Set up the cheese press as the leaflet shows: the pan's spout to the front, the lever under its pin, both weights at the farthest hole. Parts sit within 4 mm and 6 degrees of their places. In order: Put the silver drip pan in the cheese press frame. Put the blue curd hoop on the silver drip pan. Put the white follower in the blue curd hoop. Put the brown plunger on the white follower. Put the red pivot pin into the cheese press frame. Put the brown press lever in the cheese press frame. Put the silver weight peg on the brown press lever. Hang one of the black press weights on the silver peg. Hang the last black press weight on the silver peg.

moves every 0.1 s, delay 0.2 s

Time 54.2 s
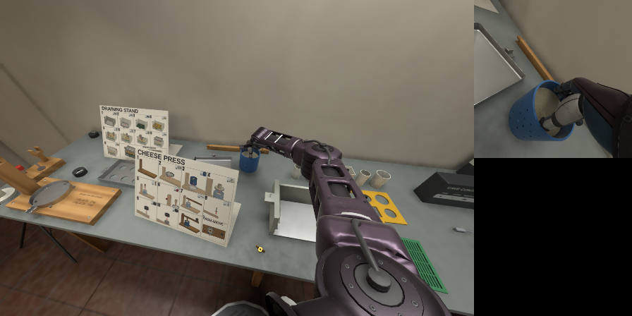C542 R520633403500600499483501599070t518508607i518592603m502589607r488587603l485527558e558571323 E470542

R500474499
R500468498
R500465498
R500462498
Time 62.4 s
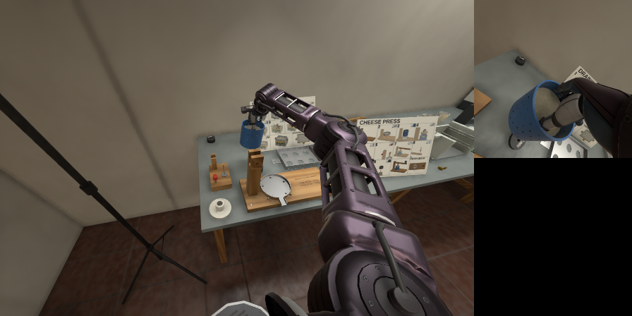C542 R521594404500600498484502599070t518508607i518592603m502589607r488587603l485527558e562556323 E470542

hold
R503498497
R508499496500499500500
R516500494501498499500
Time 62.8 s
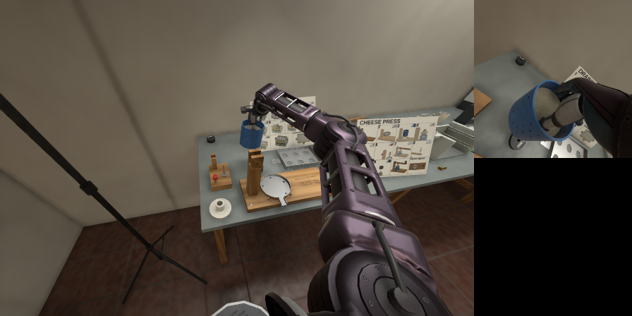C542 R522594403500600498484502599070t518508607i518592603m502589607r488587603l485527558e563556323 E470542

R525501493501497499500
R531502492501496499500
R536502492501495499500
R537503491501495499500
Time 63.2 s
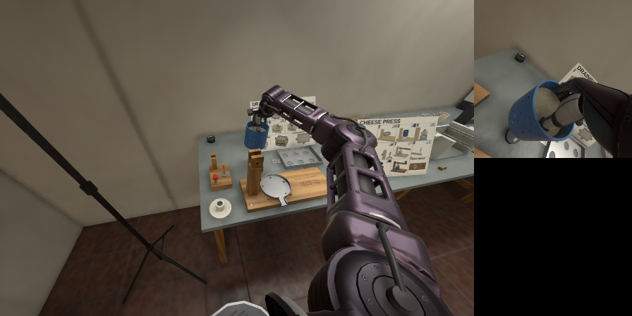C542 R529595402501600499480501598070t518508607i518592603m502589607r488587603l485527558e569557320 E470542

R536505490501495498500
R532507486500495498500
R528508482501495498500
R522510476501495499500
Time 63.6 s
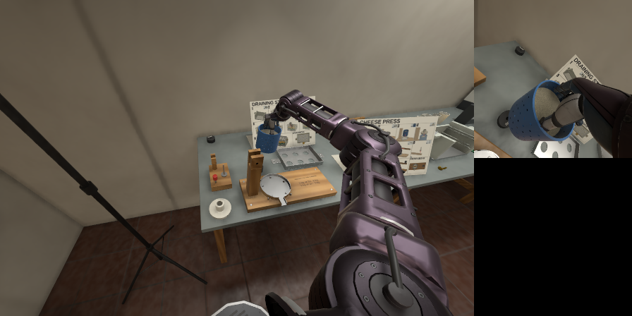C542 R544599398503600500473501596070t518508607i518592603m502589607r488587603l485527558e578558315 E470542

R516511471501495499500
R509513466501495499500
R506514463501496499500
R505515462502496499500
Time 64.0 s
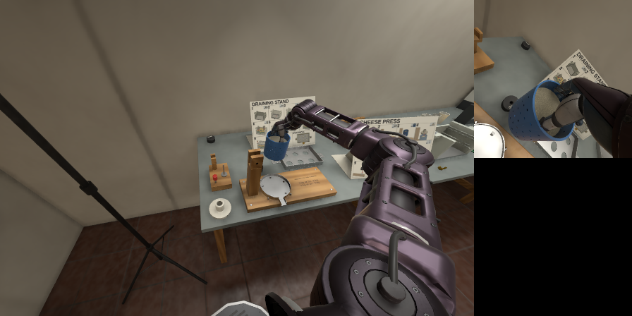C542 R550604388505600502467500594070t518508607i518592603m502589607r488587603l485527558e588558307 E470542

R505515462502496499500
R504516464501496499500
R502518465501496499500
R497521469
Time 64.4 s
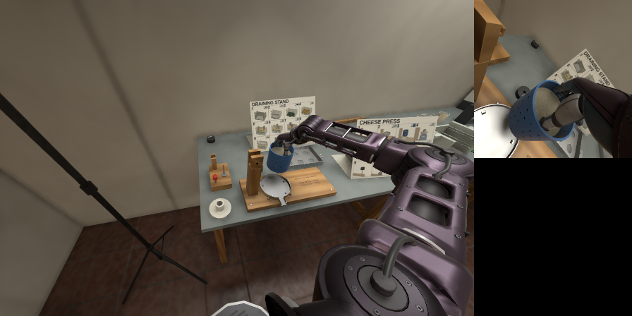C542 R552611375506600504462498592070t518508607i518592603m502589607r488587603l485527558e597556297 E470542

R493525473
R491524478500499500500
R491522482
R493515486
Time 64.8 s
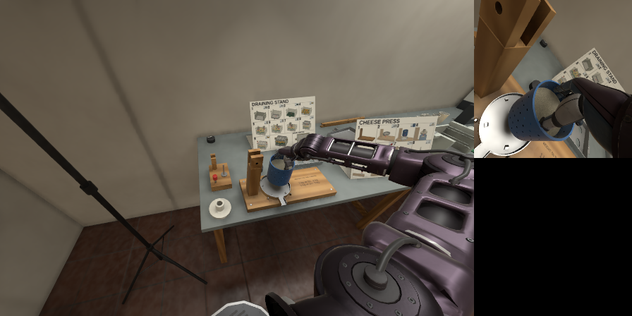C542 R550620366507600505460498592070t519508607i518592603m502589607r488587603l485527558e599556293 E470542

R495508491
R497503495
R498500497
hold
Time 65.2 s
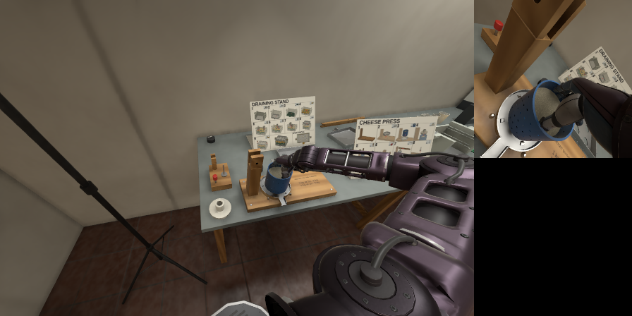C542 R549625363507600505460498592070t519508607i518592603m502589607r488587603l485527558e599556293 E470542

hold
hold
hold
R499497500
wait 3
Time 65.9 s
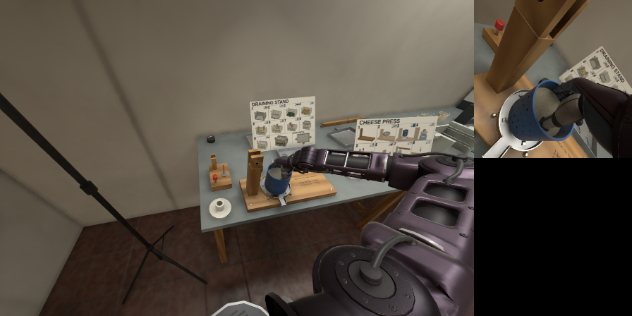C542 R549625363507600505460498592070t519508607i518592603m502589607r488587603l485527558e599556294 E470542

hold
R498498499
R498499499
R497501499
R497502499
R498503499
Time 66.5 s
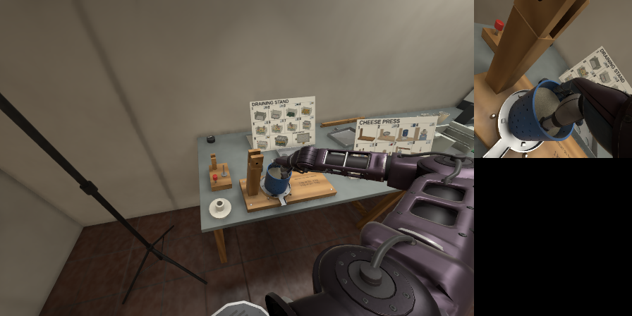C542 R548626363507600505460498592070t518508607i518592603m502589607r488587603l485527558e599557294 E470542

R498503499
R499503499
R499503499
R499504499
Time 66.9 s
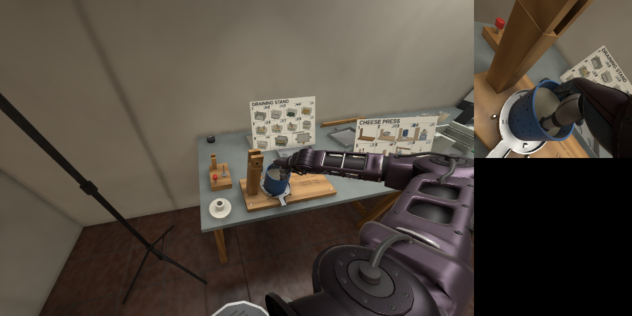C542 R548628363507600505460498591070t519508607i518592603m502589607r488587603l485527558e598557295 E470542

R499504499
R499498499
R500497499t503470491i501507497m502513496r501509497
Rt501465488i502510495m504517494r502514495
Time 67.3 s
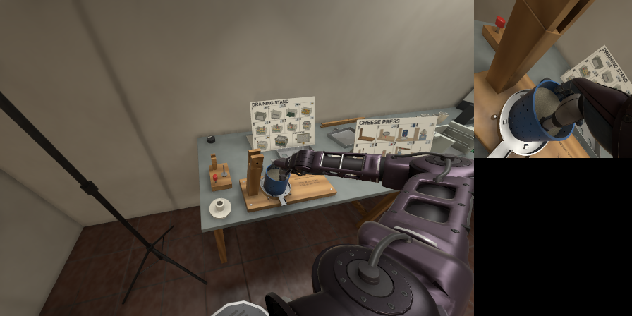C542 R548629364507600505460498591071t518508607i518593603m502589607r488587603l485527558e598558296 E470542

Rm505517495r502516494
Rt503465487i500512494m504517494
Rt505464487i497513493m501517494r498516494
Rt506463486i494514492m496517494r494516494
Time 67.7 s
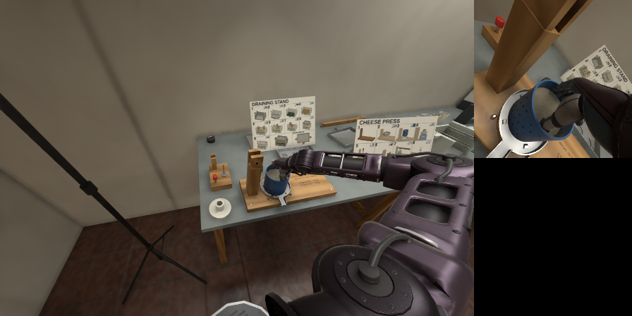C542 R548628363507600505460498592072t516507607i521592603m507591607r493589603l485527558e598557295 E470542

R499498498t505463485i492514491m493517493r490515494
R499499498
R499500497
R500501498
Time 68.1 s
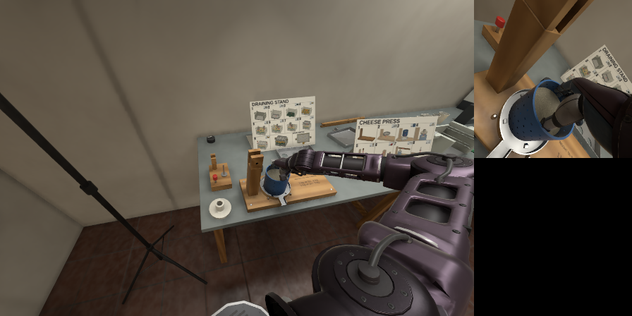C542 R548629363507600505460498591072t515509607i514594602m501592607r488589603l485527558e598557295 E470542

R500501498
R500502498
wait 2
R500502499
hold
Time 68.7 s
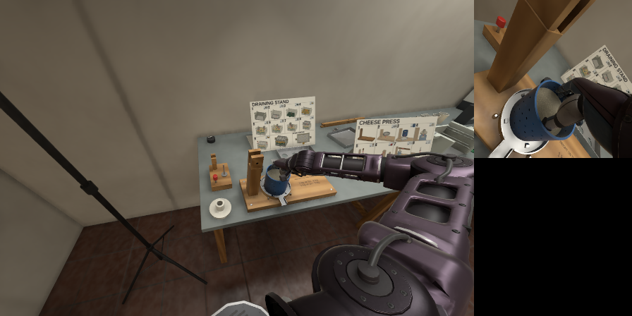C542 R548629363507600505460498591072t514509607i513594602m500593607r487590603l485527558e599557296 E470542

hold
R500501499
R500500499
R501499499
hold
R501500498
R501501498
hold
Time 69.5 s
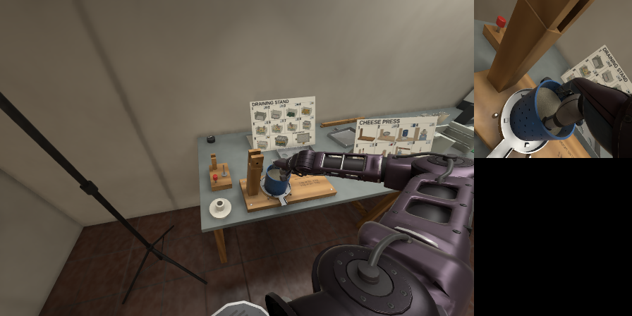C542 R548629363507600505460498591072t514509607i513594602m500593607r487590603l485527558e599557295 E470542

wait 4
R500499499
R499498499
R499497498
hold
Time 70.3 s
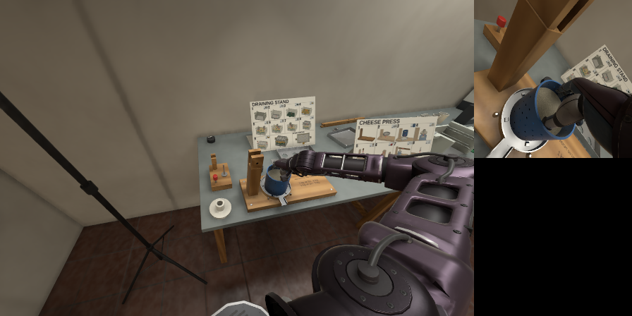C542 R548629363507600505460498591072t514510607i513594602m500593607r487590603l485527558e599557295 E470542

hold
hold
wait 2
R499499499
R499500498
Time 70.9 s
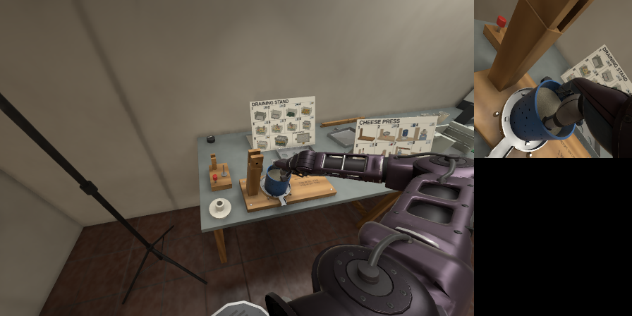C542 R548629362507600505460498592072t514510607i513594602m500593607r487590603l485527558e599557295 E470542

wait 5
R499498499
R499497499
R498497499
hold
hold
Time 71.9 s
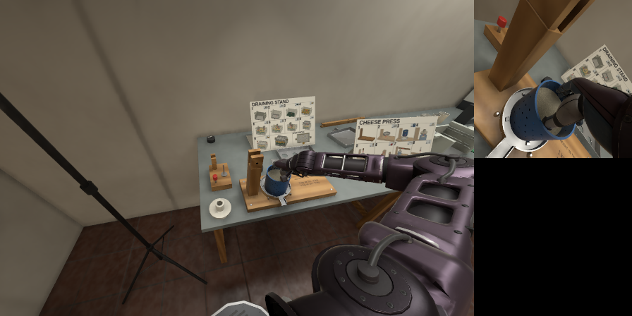C542 R548629362507600505460498592072t514510607i513595602m500594607r487590603l485527558e599557294 E470542

R498497499
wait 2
R499499498
R499500498
hold
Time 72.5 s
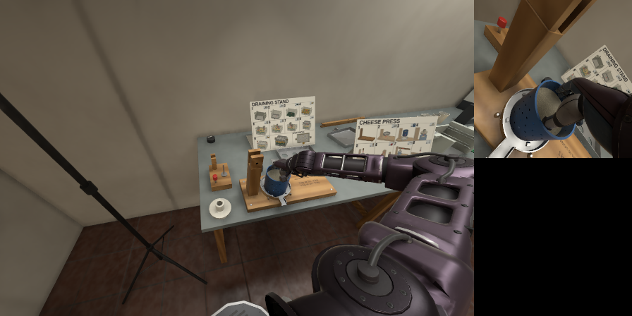C542 R548629362507600505460498591072t514510607i513595602m500594607r487590603l485527558e599557295 E470542

hold
hold
R499500499
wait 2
Rt506492497i505493503m503493500r503494500
Rt506493497
hold
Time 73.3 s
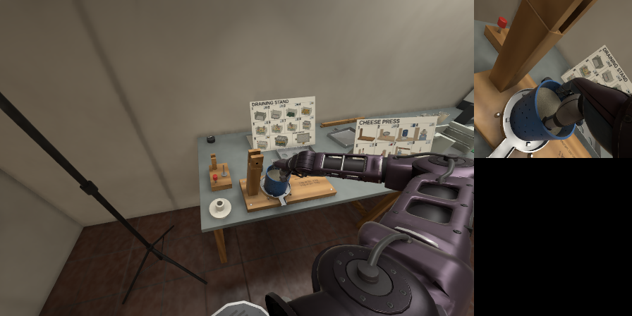C542 R548629362507600505460498591071t515509607i514594602m501592607r487589603l485527558e599557295 E470542

Rm501503499r501500500
Rt504490499m501502499r500501500
Rt505492498m501501499r501500499
Rt505495498m501500499
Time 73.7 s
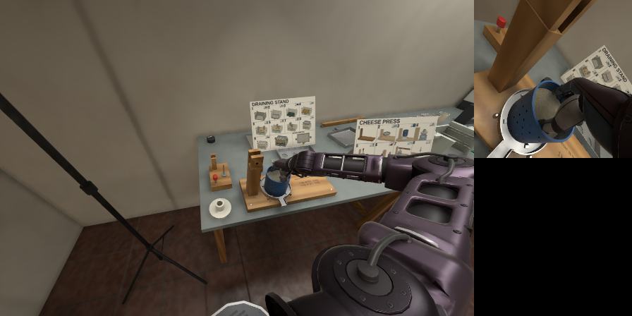C542 R548629362507600505460498592060t518512605i518584606m503584607r490583603l485527558e599557295 E470542

hold
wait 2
Rt505497499i500501500m501499500r501500500
Rt507500497m501498499r501498499
Rt508502496m501497499r501497499
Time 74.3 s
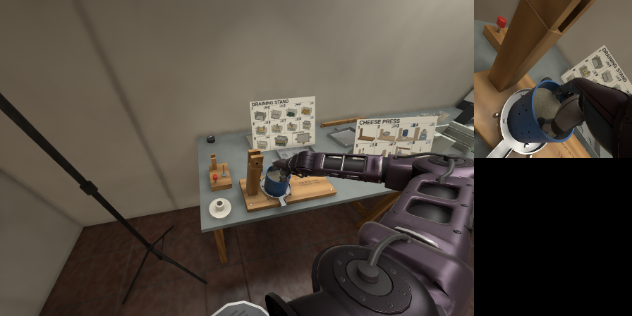C542 R548629362507600505460498591056t520515603i518584606m504583606r491582602l485527558e599557295 E470542

Rt507507502i500502499m499489499r498489500
Rt505506504i500492502m499486500r497486501
R499502498t505505503i500493502m499487500r497487501
Rt504504500m500490500r499488500
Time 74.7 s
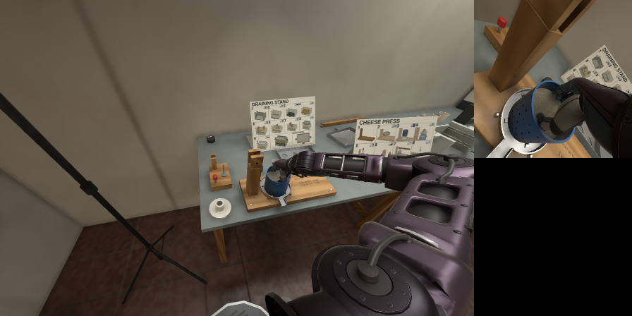C542 R548629362507600505460498591046t527521602i518584606m504575605r490574602l485527558e599557295 E470542

Rr501489500
Rm500497500r501491500
hold
hold
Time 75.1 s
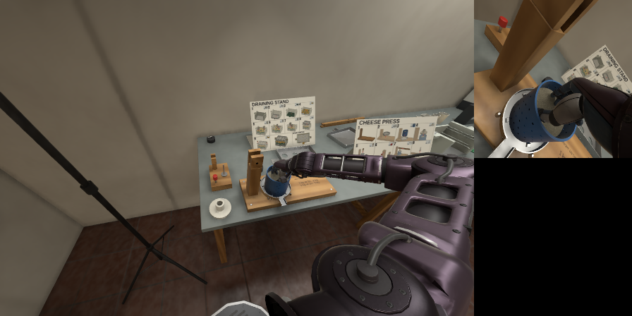C542 R548629362507600505460498591033t531525604i518578607m504563605r489558603l485527558e599557295 E470542

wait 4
R499500500
hold
hold
hold
R499495499
R499489499
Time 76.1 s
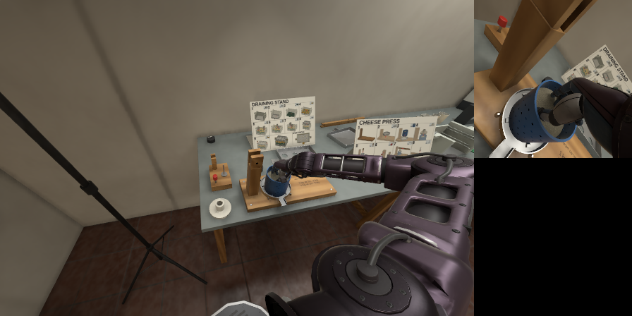C542 R548630362507600505460498591032t532525604i518578607m504562605r490555603l485527558e599557295 E470542

R499481498
R500476497499499501500
R500474493497498502500
R501474490496498503500
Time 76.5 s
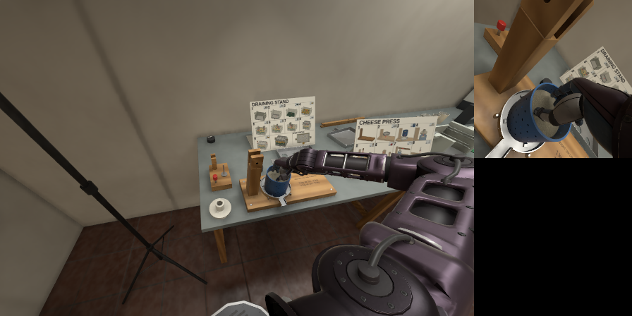C542 R548624362506600505459498591032t532525604i518578607m504562605r490555603l485527558e600556293 E470542

R502478489496498504500
R502482490496498504500
R501490494
hold
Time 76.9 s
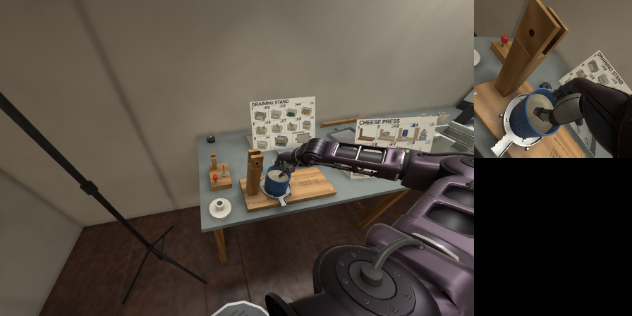C542 R549615358501600500457501590032t532525604i518578607m504562605r490555603l485527558e603553289 E470542

hold
hold
R499500499
Rt500499500
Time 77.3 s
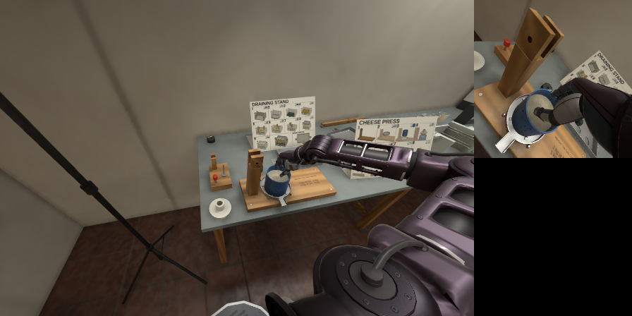C542 R549614358501600499457501590032t532525604i518578607m504562605r490555603l485527558e603552288 E470542

Rt498496501i501501499m500501500r500499499
Rt493485503i501505499m500508501r501491493l500501499
Rt487473502i502510498m501518502r502480479l500501498
Rt485470499i501511497m501523500r502480462l498504495
Rt488478497i501508498m502519499r502489465l498504494
Rl498503497
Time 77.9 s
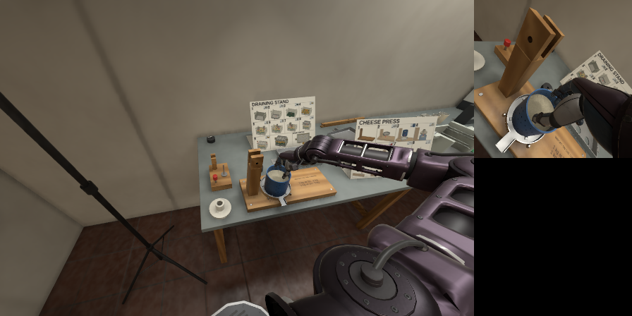C542 R549614357501600499457501590061t522505607i519583606m504575607r491538587l485528556e603552288 E470542

Rr500500492l499502498
Rr500501496
hold
Rr500501498
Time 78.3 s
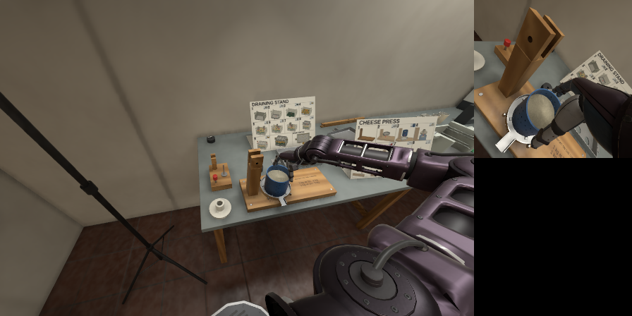C542 R549614357501600499457501590081t513490603i520589604m506590606r492532558l482532551e603552288 E470542

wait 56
R498499495t499507501i500495501m500495499
R497499489500499500500t499510501i500486501m500488499
R494499478500498500500m500489500
R492499468500497500500t500506500i500496500m500495500
